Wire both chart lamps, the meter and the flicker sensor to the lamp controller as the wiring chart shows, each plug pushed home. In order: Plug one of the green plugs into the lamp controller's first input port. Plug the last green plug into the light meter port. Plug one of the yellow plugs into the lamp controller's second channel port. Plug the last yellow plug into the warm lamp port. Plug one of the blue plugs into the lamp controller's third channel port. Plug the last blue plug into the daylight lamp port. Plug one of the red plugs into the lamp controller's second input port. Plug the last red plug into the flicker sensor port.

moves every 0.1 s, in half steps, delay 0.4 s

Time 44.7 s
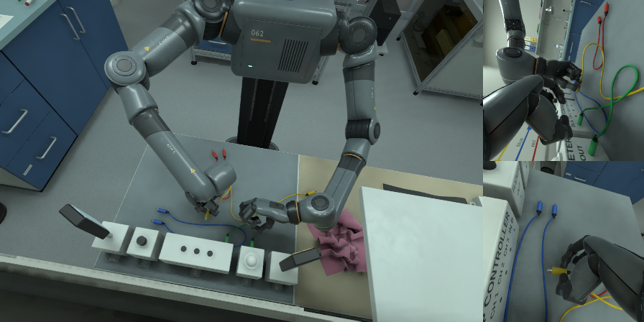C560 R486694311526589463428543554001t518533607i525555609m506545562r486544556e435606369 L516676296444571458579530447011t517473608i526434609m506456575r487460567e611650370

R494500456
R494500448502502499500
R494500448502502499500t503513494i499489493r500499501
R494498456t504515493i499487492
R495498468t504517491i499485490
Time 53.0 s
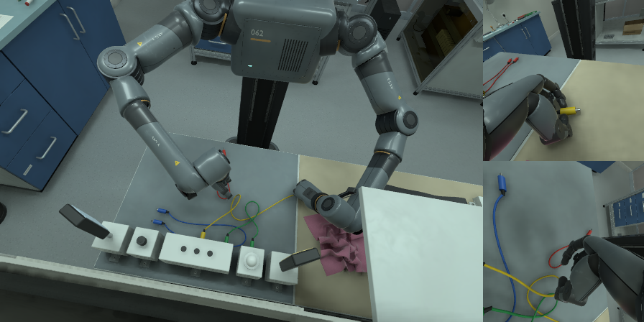C560 R498681324544586474459545579011t517527607i526566609m506544575r487540566e430607375 L575700332526595517566495425003t518470607i525445608m506456574r487460566e629634366

L500470500t502494498m500500497r500500497
L500480500m500500497r500500497
L500492500i499507496m500500497
Lm500500497r500499498
hold
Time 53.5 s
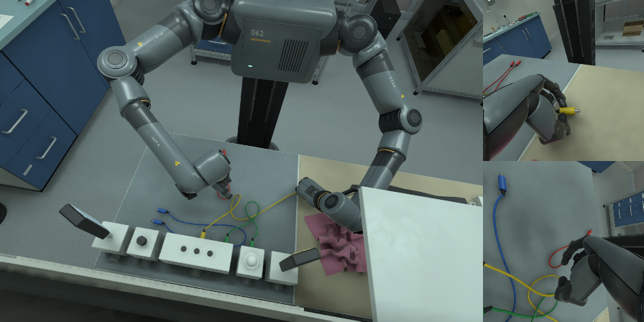C560 R498681324544586474459545579011t517527607i526566609m506544575r487540566e430607375 L575695332527595517567495426001t516468607i525445609m506456569r487460561e630632366

R501500502 L498498501500502500500t503492497m500499498r500499498
R501500512503506495500 L495490505499514502500i500508495r500499499
R502500522506512492500 L491482513495528504500t503490496i499510494r500499499
R504500528509514487500 L486472518489544507500
R506498529510514485500 L484466523488554508500i499510495
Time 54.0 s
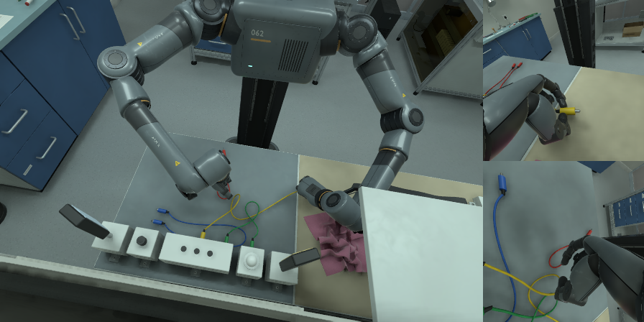C560 R498681324544586474459545579011t517527607i526566609m506544575r487540566e430607375 L575693332527595517566495425001t516468607i525445609m506456565r487459558e631631366

R507498531512518484500 L482468519488556508500e502468483
R509500533514520482500 L481470514486558510500e501464481
R511502524513520478500 L483476507486558510500t503487495i499511493e498458478
R514500515512518474500 L482480503488560508500t503488495m500500499e492466479
R516500506509518473500 L480486495491560505500t503487495e483472478
